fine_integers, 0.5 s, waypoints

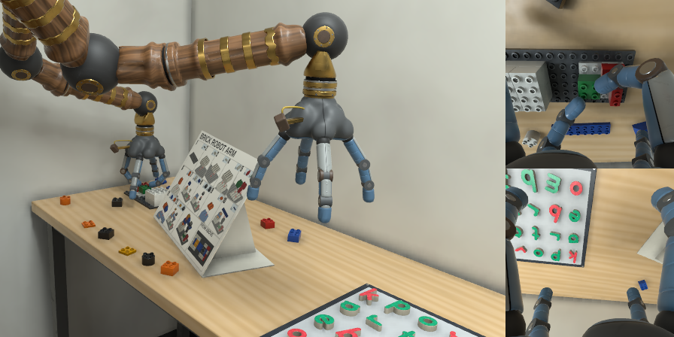R 630 26 269, 0 0 -100, 0 100 0, 195, tips 0 -110 179, 109 0 179, 0 109 179, -109 0 179. L 232 807 37, 0 0 -100, -98 18 0, 25, tips 0 22 163, 132 0 168, 0 -22 163, -133 0 168. Base. Camera 429 -851 540, 10 96 -25, 99 -9 5
63046,2617,26859,-13,31380,20,19540,0,-10961,17892,10939,2,17899,0,10940,17898,-10940,1,17898,23200,80680,3685,-20085,24118,-1,2525,0,2240,16294,13223,-14,16803,21,-2245,16306,-13283,12,16792,0,0,0

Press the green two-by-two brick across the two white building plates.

63080,2581,26832,6,31439,-33,19540,0,-10956,17894,10935,2,17900,0,10935,17900,-10935,1,17900,23207,80704,3126,-20079,24124,2,1036,0,2085,16176,13232,-14,16795,41,-1968,16177,-13452,12,16629,-7,17,-4
